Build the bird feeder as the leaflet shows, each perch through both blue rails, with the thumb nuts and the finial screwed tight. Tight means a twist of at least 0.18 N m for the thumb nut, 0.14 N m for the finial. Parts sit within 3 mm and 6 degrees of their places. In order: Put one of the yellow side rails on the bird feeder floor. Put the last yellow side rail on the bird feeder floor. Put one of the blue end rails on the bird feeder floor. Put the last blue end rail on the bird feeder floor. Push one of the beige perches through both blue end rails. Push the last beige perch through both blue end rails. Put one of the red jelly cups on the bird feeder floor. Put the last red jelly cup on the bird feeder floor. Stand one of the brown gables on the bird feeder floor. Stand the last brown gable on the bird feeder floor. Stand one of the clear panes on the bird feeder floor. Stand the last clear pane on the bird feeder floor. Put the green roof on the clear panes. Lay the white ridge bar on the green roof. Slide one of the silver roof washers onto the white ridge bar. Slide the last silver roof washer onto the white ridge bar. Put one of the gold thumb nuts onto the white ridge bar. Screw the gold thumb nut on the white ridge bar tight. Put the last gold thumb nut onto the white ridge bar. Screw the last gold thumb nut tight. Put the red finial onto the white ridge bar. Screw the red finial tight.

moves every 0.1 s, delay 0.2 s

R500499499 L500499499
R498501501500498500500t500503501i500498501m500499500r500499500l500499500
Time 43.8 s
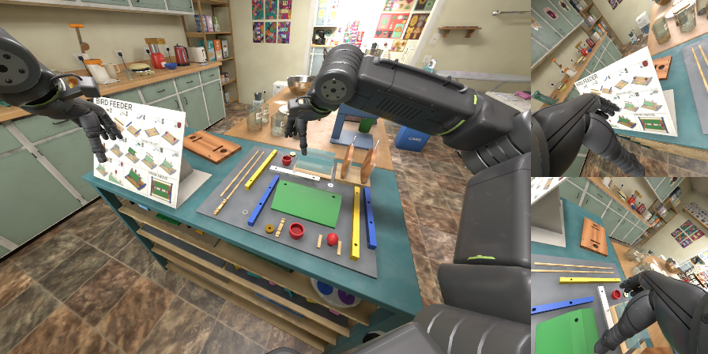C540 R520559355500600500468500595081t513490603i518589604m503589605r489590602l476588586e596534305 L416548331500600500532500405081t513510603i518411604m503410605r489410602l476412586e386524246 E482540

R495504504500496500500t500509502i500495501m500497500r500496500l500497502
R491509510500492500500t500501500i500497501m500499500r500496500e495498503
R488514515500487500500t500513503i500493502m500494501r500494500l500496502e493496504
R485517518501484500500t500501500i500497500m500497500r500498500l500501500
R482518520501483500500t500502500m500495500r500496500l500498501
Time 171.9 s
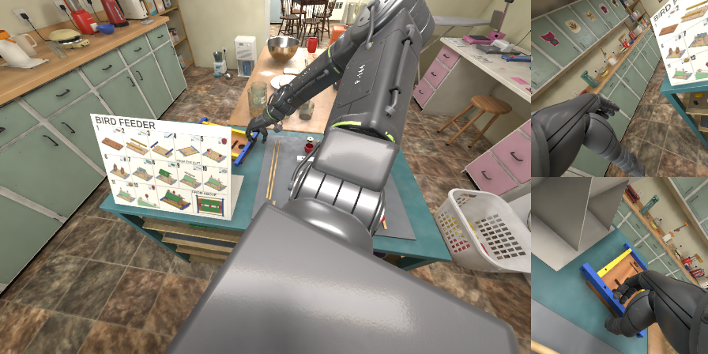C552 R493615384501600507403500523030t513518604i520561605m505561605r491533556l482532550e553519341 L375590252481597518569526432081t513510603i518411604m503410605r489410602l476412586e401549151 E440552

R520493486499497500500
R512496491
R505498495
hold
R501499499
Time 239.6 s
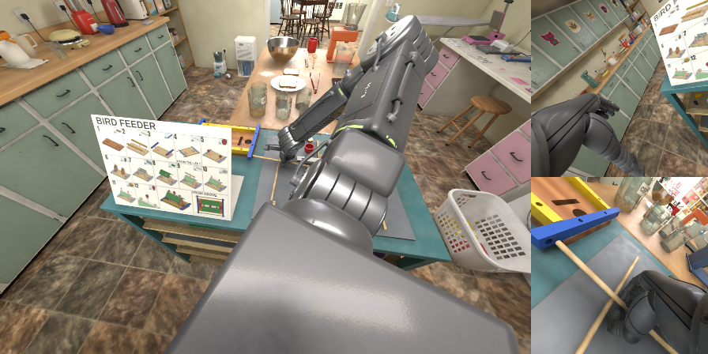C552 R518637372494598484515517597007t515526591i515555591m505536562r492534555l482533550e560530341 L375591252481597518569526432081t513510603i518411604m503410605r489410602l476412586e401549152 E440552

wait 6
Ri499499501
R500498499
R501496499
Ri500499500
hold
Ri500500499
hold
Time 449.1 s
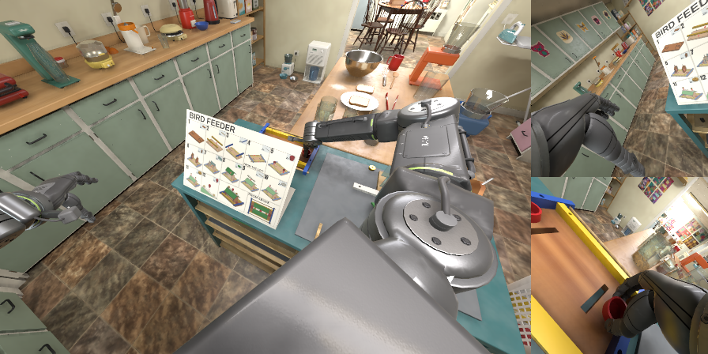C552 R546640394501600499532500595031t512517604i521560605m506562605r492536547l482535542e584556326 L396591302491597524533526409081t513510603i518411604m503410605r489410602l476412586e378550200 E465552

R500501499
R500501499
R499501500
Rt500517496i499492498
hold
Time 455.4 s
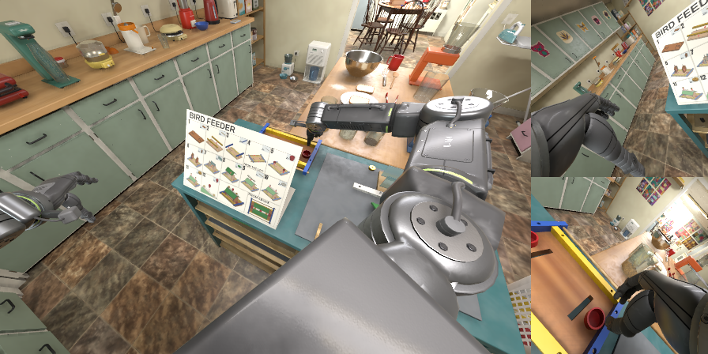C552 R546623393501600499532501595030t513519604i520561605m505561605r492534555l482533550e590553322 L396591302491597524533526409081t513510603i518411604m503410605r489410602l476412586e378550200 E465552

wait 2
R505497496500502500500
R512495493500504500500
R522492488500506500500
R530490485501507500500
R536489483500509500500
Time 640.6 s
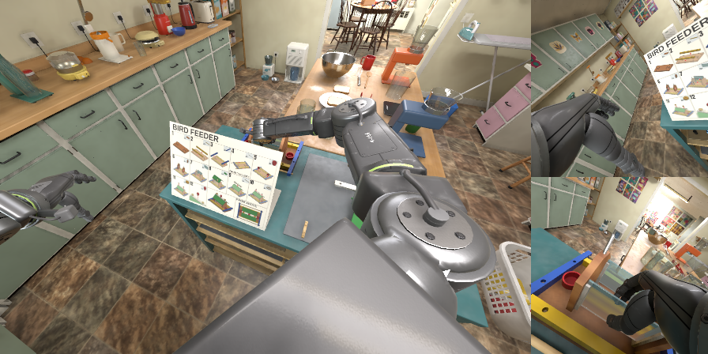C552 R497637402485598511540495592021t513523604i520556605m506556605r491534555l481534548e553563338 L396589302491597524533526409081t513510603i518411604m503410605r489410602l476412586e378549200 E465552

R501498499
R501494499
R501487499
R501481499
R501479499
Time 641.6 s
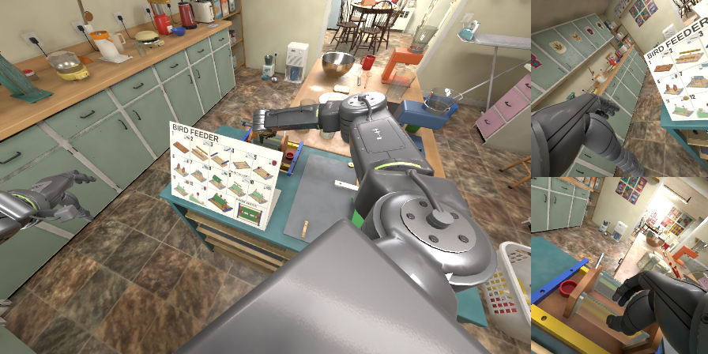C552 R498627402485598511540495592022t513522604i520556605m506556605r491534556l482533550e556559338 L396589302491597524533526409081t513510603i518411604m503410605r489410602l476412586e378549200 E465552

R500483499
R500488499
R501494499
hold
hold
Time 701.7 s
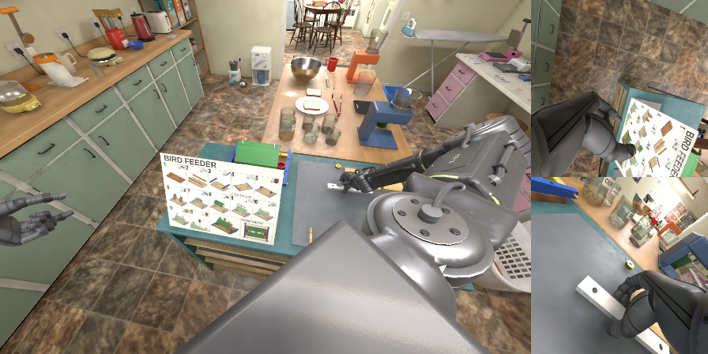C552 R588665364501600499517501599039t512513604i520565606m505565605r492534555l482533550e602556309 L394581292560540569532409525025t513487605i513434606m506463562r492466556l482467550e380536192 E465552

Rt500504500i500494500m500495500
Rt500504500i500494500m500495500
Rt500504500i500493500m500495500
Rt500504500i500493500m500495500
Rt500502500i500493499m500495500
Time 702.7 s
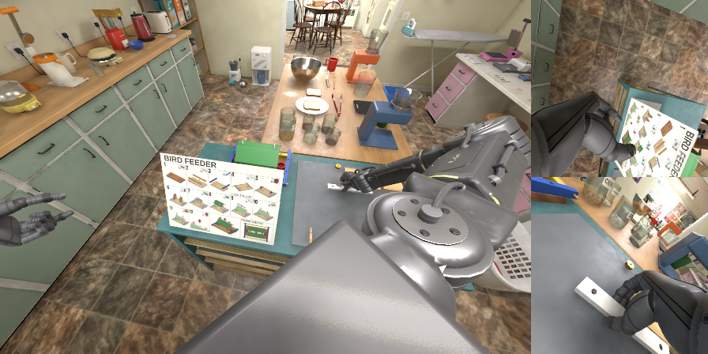C552 R588665364501600499517501599020t512521604i520554606m505554605r492534555l482533549e602556309 L394581292560540569532409525025t513487605i513434606m506463562r492466556l482467550e380536192 E465552

Rr500500498l501501498
Ri498490497r500500498
Rr500500498l500500498
hold
Rr500500498l500500498
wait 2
R500498499r500501498l500501499
R499497498
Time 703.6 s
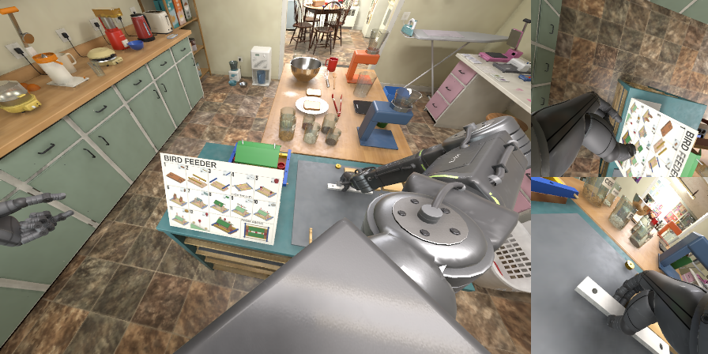C552 R588665364501600499517501599019t512522604i520554606m505554605r492534549l482534544e602556309 L394581292560540569532409525025t513487605i513434606m506463562r492466556l482467550e380536192 E465552

R499494498
R499492498
R500490498
R500490498r500501499l500500499
R500490499
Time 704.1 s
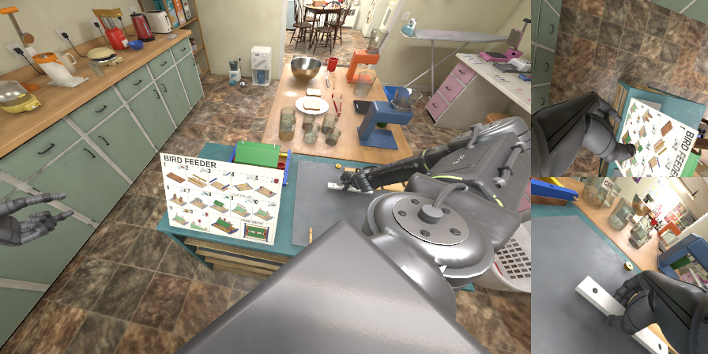C552 R587663363501600499517501599019t512522604i520554606m505554605r492535547l482535543e603555307 L394581292560540569532409525025t513487605i513434606m506463562r492466556l482467550e380536192 E465552

R500490499e503494497
R500491499
R500491499
R500491499
R500491498
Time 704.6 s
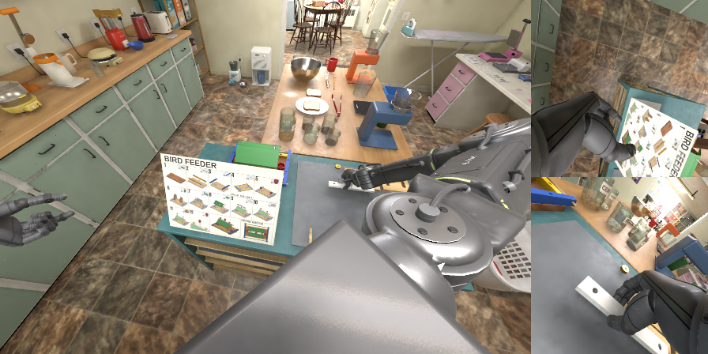C552 R587660363501600499517501599019t512522604i520554606m505554605r492535547l482535542e605554305 L394582292560540569532409525025t513487605i513434606m506463562r492466556l482467550e379536192 E465552

R500493497
R500495498
hold
hold
hold
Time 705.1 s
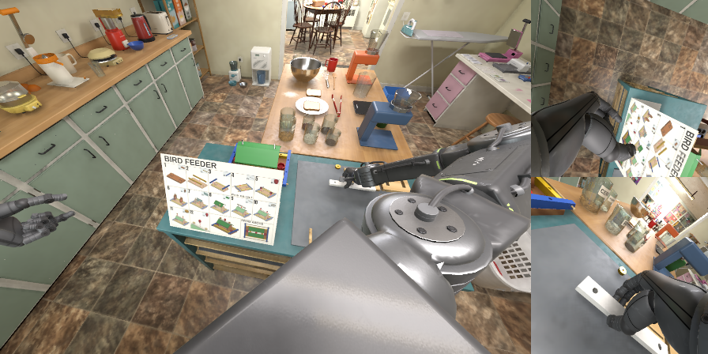C552 R587657363501600499517501599019t512522604i520554606m505554605r492535547l482535542e607553302 L394582292560540569532409525025t513487605i513434606m506463562r492466556l482467550e379536192 E465552

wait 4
R496494500
R492488502
R487479505500501499500
R484472507
R482467508500501499500
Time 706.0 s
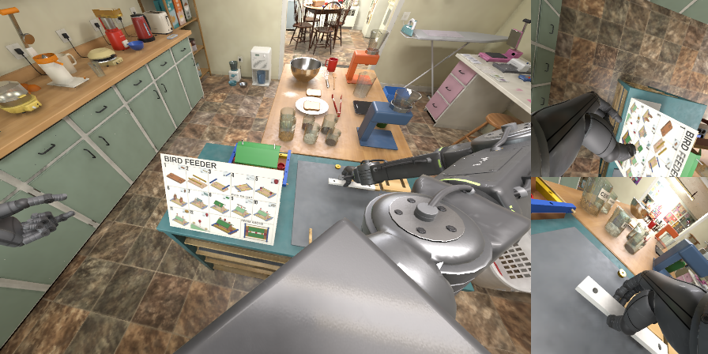C552 R586654364501600499517501599019t512522604i520554606m505554605r492535547l482535542e607552302 L394582292560540569532409525025t513487605i513434606m506463562r492466556l482467550e379536192 E465552

R483466508500501499500
R482466509500501499500
R482467510500501499500
R482467511500502499500
R481468511
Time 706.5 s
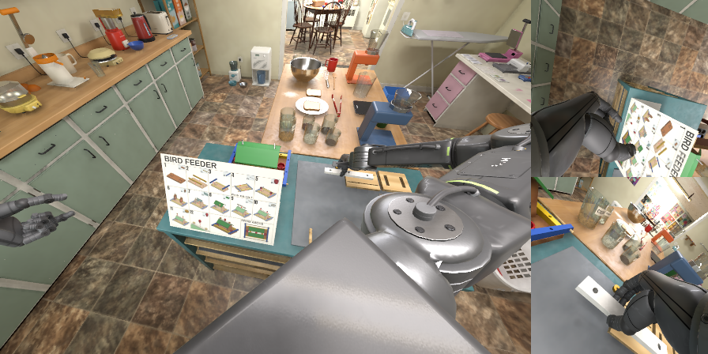C552 R578640368503600499519500598019t512522604i520554606m505554605r492535547l482535542e609549299 L394582292560540569532409525025t513487605i513434606m506463562r492466556l482467550e379536192 E465552

R475473513
R468478516
R463483519
R461486520
R461488521
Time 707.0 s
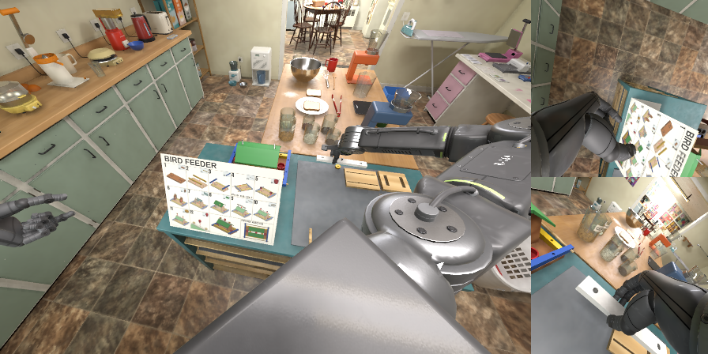C552 R567628374504600499520500598019t512522604i520554606m505554605r492535547l482535542e607549301 L394582292560540569532409525025t513487605i513434606m506463562r492466556l482467550e379536193 E465552

R461489520
R461489519
R461488517
R460488517
R460489518
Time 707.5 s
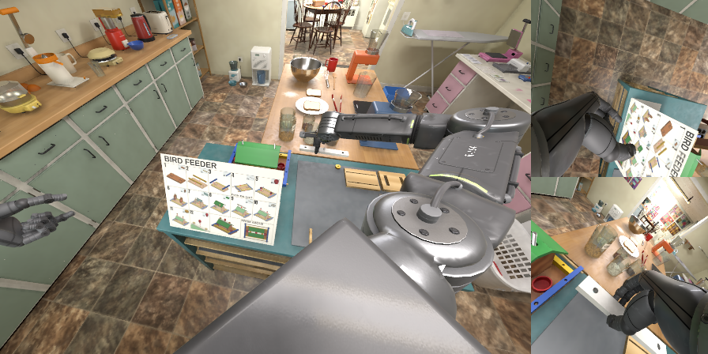C552 R550624384504600499520501598019t512522604i520554606m505554605r492535547l482535542e599553313 L394582292560540569532409525025t513487605i513434606m506463562r492466556l482467550e380536192 E465552

R460492516
R459495512
R457499509
R456501508
R456501508
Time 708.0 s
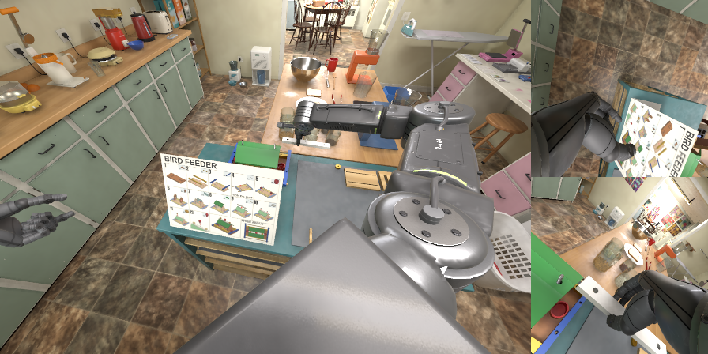C552 R532620391504600498520501598019t512522604i520554606m505554605r492535547l482535542e587556324 L394582292560540569532409525025t513487605i513434606m506463562r492466556l482467550e380536192 E465552

R457499509
R457499509
R457500509
R457501509
R457500509
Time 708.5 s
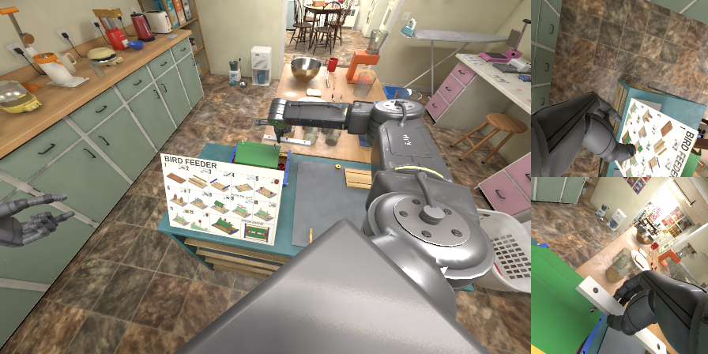C552 R512621395504600498520501598019t512522604i520554606m505554605r492535547l482535542e572560333 L394582292560540569532409525025t513487605i513434606m506463562r492466556l482467550e380536192 E465552

R457501510
R459501509
R468502506
R479502503
R488503502
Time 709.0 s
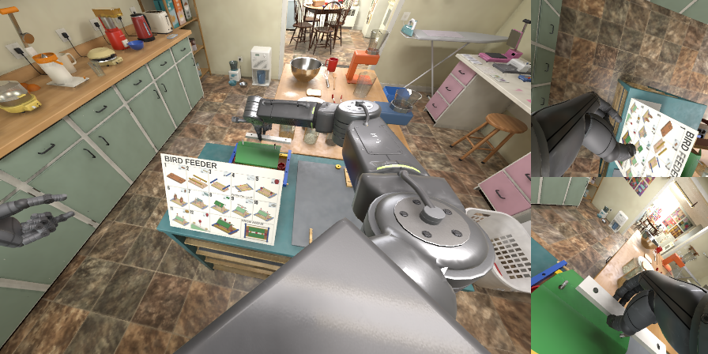C552 R493622400504600498520501598019t512523604i520554606m505554605r492535547l482535542e554563338 L394582292560540569532409525025t513487605i513434606m506463562r492466556l482467550e380536192 E465552

R491502501
R490502501e484499502
R489501502
R491501501
R493500500
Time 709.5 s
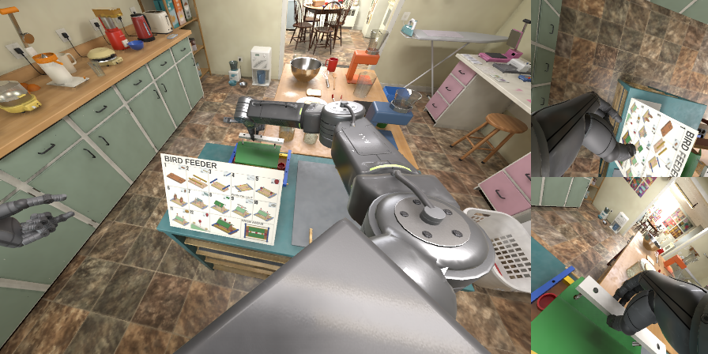C552 R487623401504600499520501598019t512523604i520554606m505554605r492535547l482535542e545564339 L394582292560540569532409525025t513487605i513434606m506463562r492466556l482467550e380536192 E465552

hold
hold
hold
hold
hold
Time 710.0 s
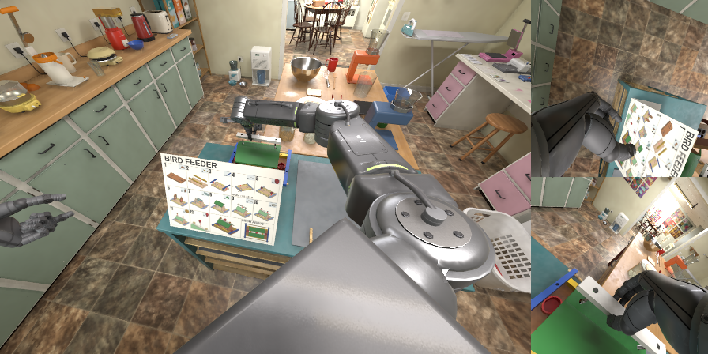C552 R485623401504600499520500598019t512523604i520554606m505554605r492535547l482535542e543564339 L394582292560540569532409525025t513487605i513434606m506463562r492466556l482467550e380536192 E465552

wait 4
Rt501517495r499501500
R501500499
R501501498501500499500
hold
R501501498
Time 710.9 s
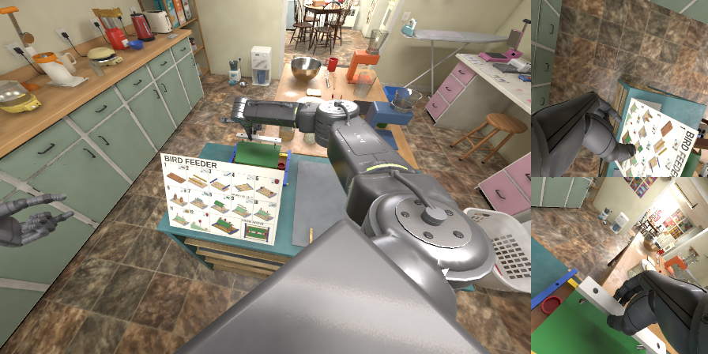C552 R485623401504600499520500598019t512522604i520553605m505554605r491536547l482535542e542564339 L394582292560540569532409525025t513487605i513434606m506463562r492466556l482467550e380536192 E465552

R501501498501499500500
R501501498
R501501499501499500500
R501501499
R501502499
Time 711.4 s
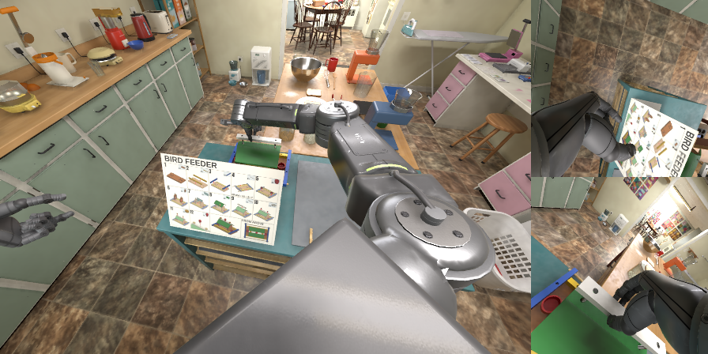C552 R485624401505600501519499598019t512522604i520553605m505554605r491536547l482535542e543564339 L394582292560540569532409525025t513487605i513434606m506463562r492466556l482467550e380536192 E465552

hold
R501501499
R501501499
R501501499
hold
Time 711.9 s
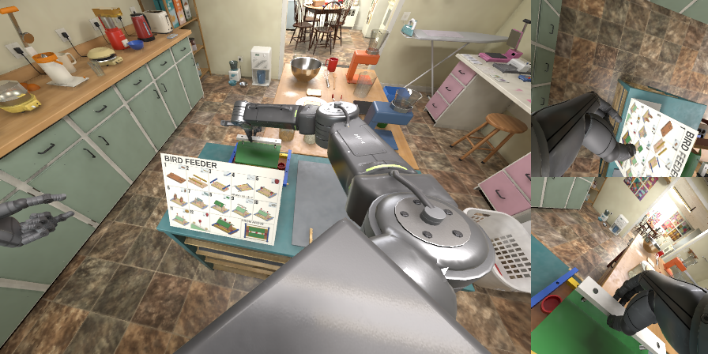C552 R485625401505600501519498598019t512522604i520553605m505554605r491536547l482535542e543565339 L394582292560540569532409525025t513487605i513434606m506463562r492466556l482467550e380536192 E465552

R501500499
hold
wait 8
Rt503518495
R501499498501501500500
hold
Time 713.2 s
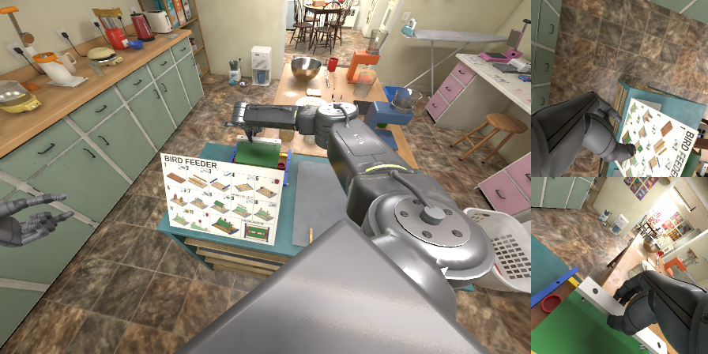C552 R485626401505600501519498598019t512522604i520553605m505554605r491536547l482535542e543565338 L394582292560540569532409525025t513487605i513434606m506463562r492466556l482467550e380536192 E465552

R501500498
R500500499501501499500
hold
hold
R500499499500501500500
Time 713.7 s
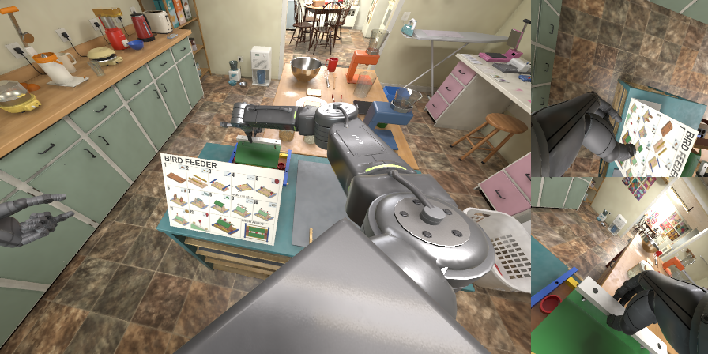C552 R485626401505600502520497598019t512523604i520554606m505554605r491536547l482535542e542565338 L394582292560540569532409525025t513487605i513434606m506463562r492466556l482467550e380536192 E465552

R501500499
R501500498
R501501498
R501501499
R501501499
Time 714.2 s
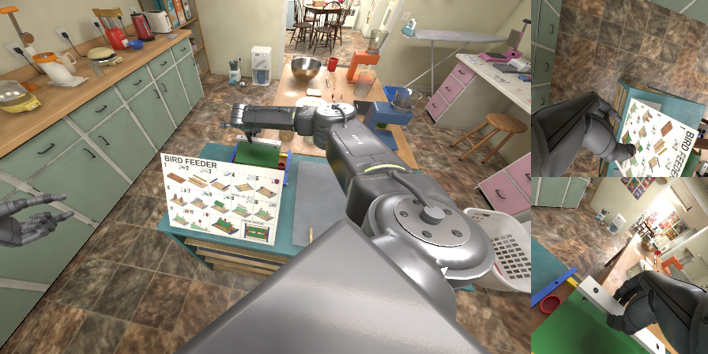C552 R484626401506600502521497598019t512523604i520554606m505554605r491536547l482535542e542565338 L394582292560540569532409525025t513487605i513434606m506463562r492466556l482467550e380536192 E465552

R501501499
hold
R501501499
R500501499
R500502499
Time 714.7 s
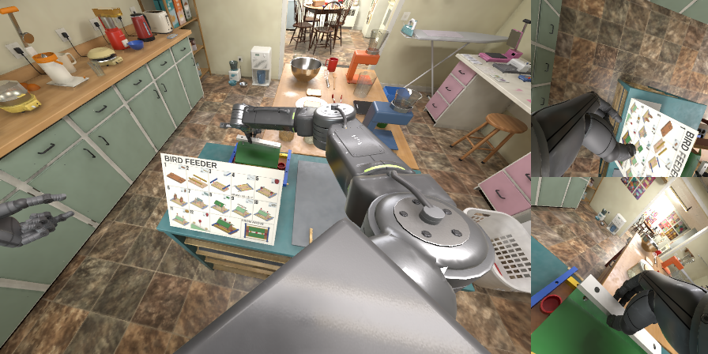C552 R484627401506600502521497598019t512523604i520554606m505554605r491536547l482535542e542566338 L394582292560540569532409525025t513487605i513434606m506463562r492466556l482467550e380536192 E465552

hold
R501501499
hold
hold
hold
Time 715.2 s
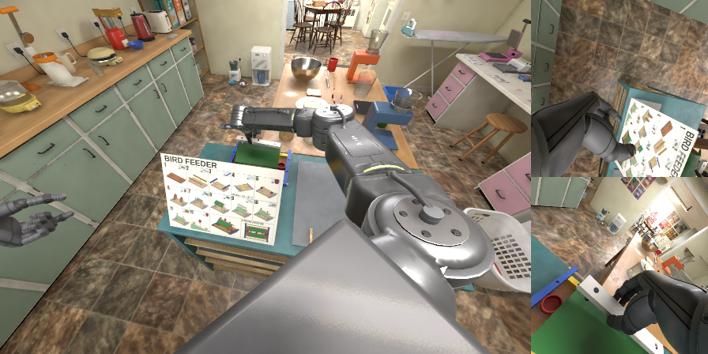C552 R484628401506600502521497598019t512522604i520554606m505554605r491536547l482535542e541566338 L394582292560540569532409525025t513487605i513434606m506463562r492466556l482467550e380536192 E465552

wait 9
R502499500
hold
hold
hold
hold
R501500499500501499500
hold
hold
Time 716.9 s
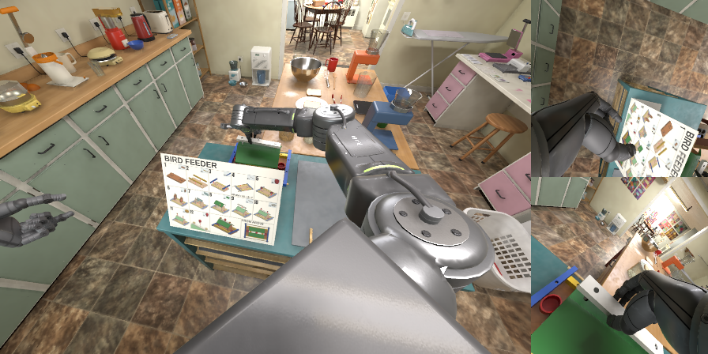C552 R485628401506600502521497598019t512522604i520554606m505554605r491536547l482535542e541566338 L394582292560540569532409525025t513487605i513434606m506463562r492466556l482467550e380536192 E465552

R501501499500500499500
hold
R501501499500500498500
hold
R501500499
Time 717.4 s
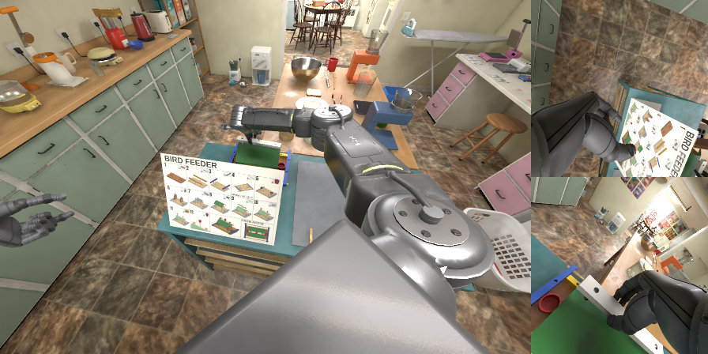C552 R485628401507600502522497597019t512522604i520554606m505554605r491536547l482535542e540566338 L394582292560540569532409525025t513487605i513434606m506463562r492466556l482467550e380536192 E465552

R501500499500500499500
hold
hold
hold
Rt501518494
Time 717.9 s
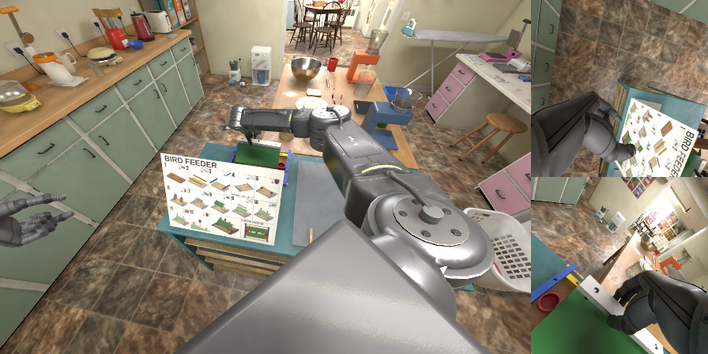C552 R485629401509600502522496597019t512522604i520554606m505554605r491536547l482535542e539567338 L394582292560540569532409525025t513487605i513434606m506463562r492466556l482467550e380536192 E465552

hold
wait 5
R501500498
R501501498
R501502499
R500502500
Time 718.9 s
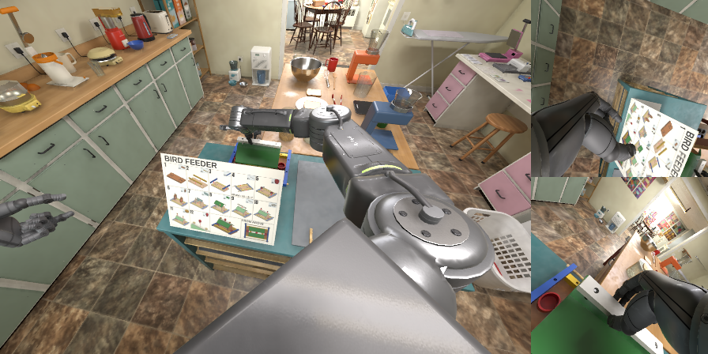C552 R485629401509600502522496597019t512523604i520554606m505554605r491536547l482535542e539567338 L394582292560540569532409525025t513487605i513434606m506463562r492466556l482467550e380536192 E465552

R500502500
R500503499
R501503499
R501503498500500499500
R501502499
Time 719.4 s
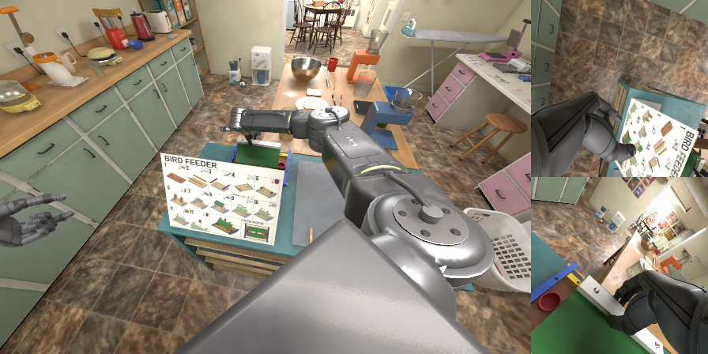C552 R485630401509600502522496597019t512523604i520554606m505554605r491536547l482535542e539567338 L394582292560540569532409525025t513487605i513434606m506463562r492466556l482467550e380536192 E465552

R501503499
R501503499
R501503499
R501503499
R500503499
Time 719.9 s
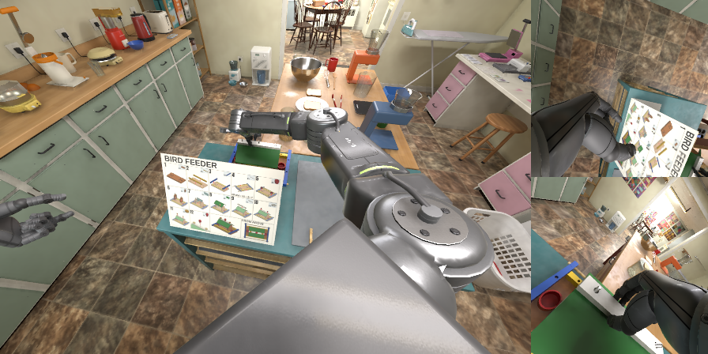C552 R485632401510599502522496597019t512523604i520554606m505554605r491536547l482535542e538568338 L394582292560540569532409525025t513487605i513434606m506463562r492466556l482467550e380536192 E465552

hold
R501502499t503517495
hold
hold
hold
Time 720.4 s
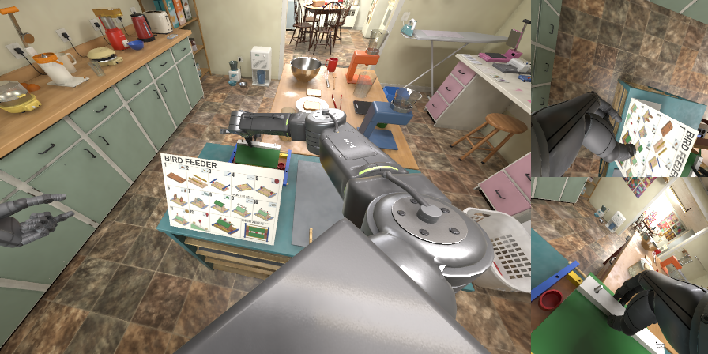C552 R484633401510599502522496597019t512523604i520554606m505554605r491536547l482535542e537569338 L394582292560540569532409525025t513487605i513434606m506463562r492466556l482467550e380536192 E465552

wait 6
Rt502509498i499495499m500496499
Rt500499500i500499500m500499500
R501501499i500501500m500501500
Rt500499500i500502500m500502500
Rt500499500i500502500m500502500
Rt500498500i500503500m500503500
Rt501493500i500508500m500507500r500499503l500499503
Rt501494500
Rt501496500r500498506l501498505
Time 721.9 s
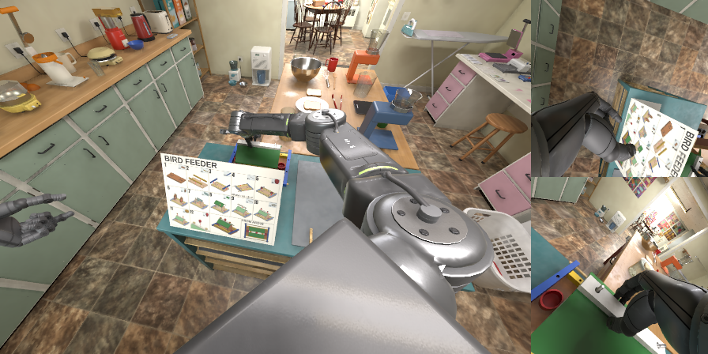C552 R484633401510599502522496597024t511520604i520556606m505557605r491536547l482535542e537569338 L394582292560540569532409525025t513487605i513434606m506463562r492466556l482467550e380536192 E465552

Rt501499500r500500504l500499502
Rr500500503
Rr500500502l500500501
hold
Rr500500502
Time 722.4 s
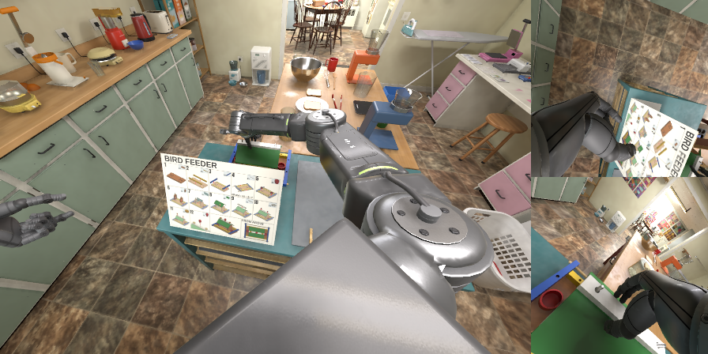C552 R484633401510599502522496597037t513514604i520564606m505563605r491535553l481533547e537569338 L394582292560540569532409525025t513487605i513434606m506463562r492466556l482467550e380536192 E465552

R501498500l501500501
Rr500500501l501500501
R500498500r500499501l500500501
R500498499l500500502
R500495499500499500500
R501489498500499501500
R502484498500498502500
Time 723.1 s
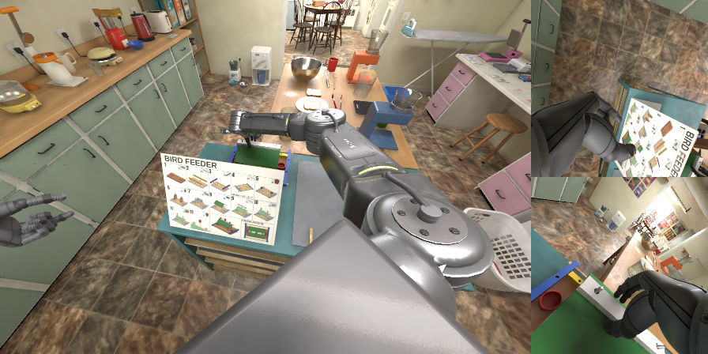C552 R484633401510599502522496597037t513515604i520564606m505563605r491534555l482533549e537569338 L394582292560540569532409525025t513487605i513434606m506463562r492466556l482467550e380536192 E465552

R502481499500498503500
R502481499499498504500
R502481499499498504500
R502484499499498503500
R501487499e504492501
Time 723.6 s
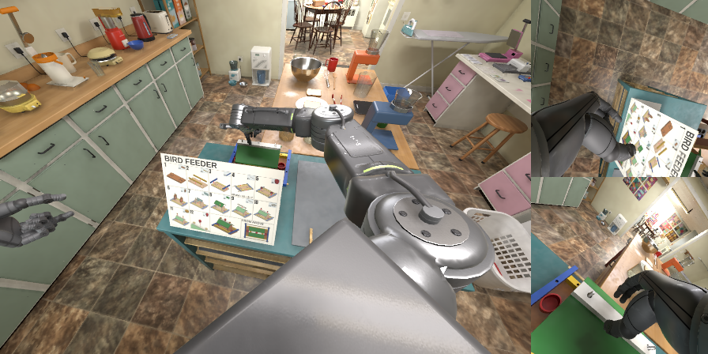C552 R484626401507600502520497598037t513515604i520564606m505563605r491534556l482533550e541566338 L394582292560540569532409525025t513487605i513434606m506463562r492466556l482467550e380536192 E465552

R500491499500499501500
hold
hold
hold
hold
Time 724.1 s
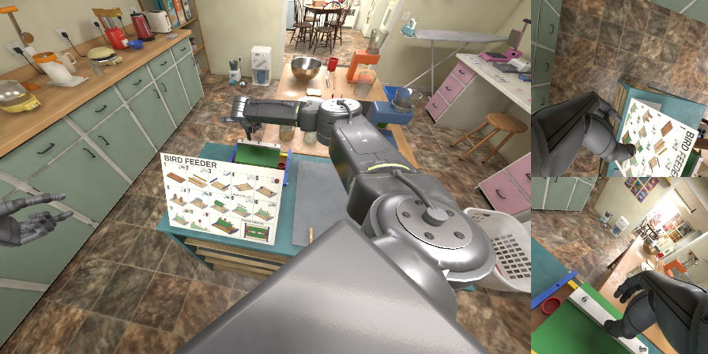C552 R484621401504600501518498598037t513515604i520564606m505563605r491534556l482533550e544563339 L394581292560540569532409525025t513487605i513434606m506463562r492466556l482467550e380536192 E465552

Rt500498501i500504500m500497498
Rt500490502i498512501m499485490
Rt500481501i496519500m499475473
Rt500479498i495521498m500478465
Rt500484497i495514497m501488471
hold
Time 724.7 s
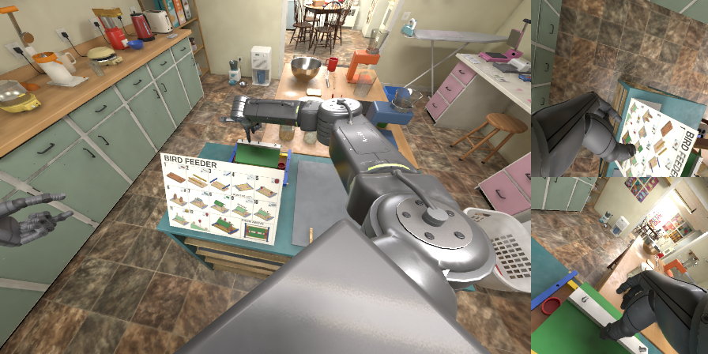C552 R484621401504600501518498598047t513502606i517579607m504543587r491534556l482533550e544563339 L394581292560540569532409525025t513487605i513434606m506463562r492466556l482467550e380536192 E465552

Ri498502499m501498494
Rm500500496
R502499498t500507501i499498501
R508499496t500511498i499492501
R516499494500501501500t500514493i500487495
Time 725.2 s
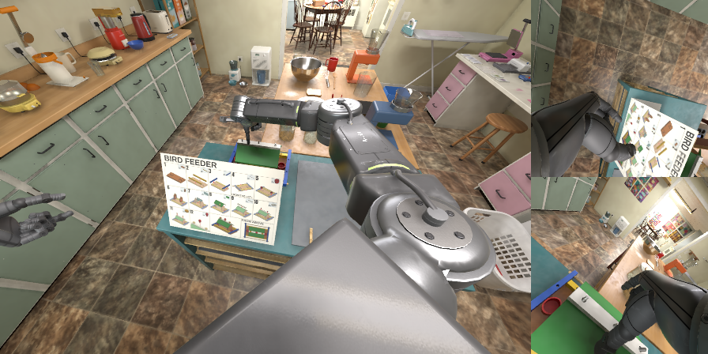C552 R484621401504600501518498598060t512490603i513589604m505536564r491534556l482533550e544563339 L394581292560540569532409525025t513487605i513434606m506463562r492466556l482467550e380536192 E465552

R528499491t500513487i500488492
R538499489500501501500t500511489i500492489
R545500487499502501500t501511493i500492489
R546500486t501509497i501490493
R546500486499502501500t501505499i501493498
